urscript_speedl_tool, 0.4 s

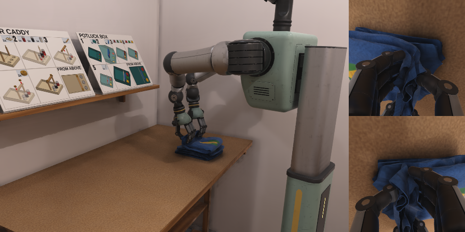R 144 484 1683, 16 96 -22, 86 -24 -44, 9, tips 0 -13 144, 23 11 146, 0 13 147, -23 12 146. L 82 484 1576, 28 96 -2, -83 25 50, 9, tips 0 13 144, 23 -11 146, 0 -13 147, -23 -11 146. Base. Camera 1363, 1 22 97, 100 -4 0

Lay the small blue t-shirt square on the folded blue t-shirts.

speedl(in_tool([0.001, -0.019, -0.008, 0.15, 0.00, -0.01]), a=5) # right
rq_move(219) # right
set_thumb([0.000, -0.008, 0.002]) # right
set_index([0.000, 0.009, 0.000]) # right
set_middle([0.000, 0.006, -0.001]) # right
set_ring([0.000, 0.005, 0.000]) # right
speedl(in_tool([0.001, 0.021, -0.008, -0.14, 0.01, -0.01]), a=5) # left
rq_move(218) # left
set_thumb([0.000, 0.009, 0.000]) # left
set_index([0.000, -0.006, -0.001]) # left
set_middle([0.000, -0.006, -0.001]) # left
set_ring([0.000, -0.009, -0.001]) # left
set_base([0.000, 0.000, 0.000])
